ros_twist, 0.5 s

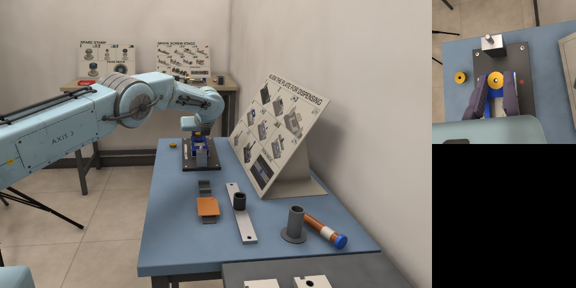R 746 -444 61, 67 6 -74, 8 -100 0, 24. Camera -252 -386 436, 92 -10 -39, -10 -99 2

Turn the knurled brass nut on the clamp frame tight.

twist: {linear: {x: -0.004, y: 0.004, z: -0.001}, angular: {x: 0.00, y: 0.00, z: -0.44}}
gripper: {position: 0.000}
